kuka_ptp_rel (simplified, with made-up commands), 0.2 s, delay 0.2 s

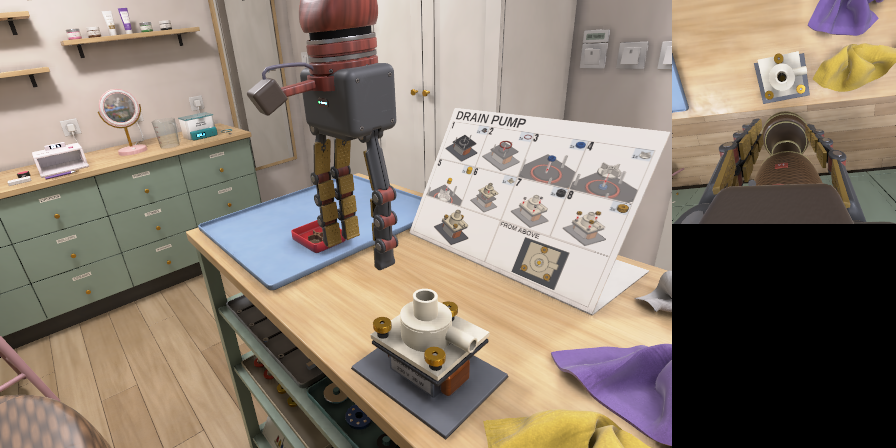R joints 7 -4 24 108 0 51 0, 480 -58 251, 1 0 -100, -13 -99 0, 70. Torso joints 255. Camera 209 -385 466, 54 73 -42, 77 -63 -11

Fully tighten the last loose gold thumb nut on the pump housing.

END
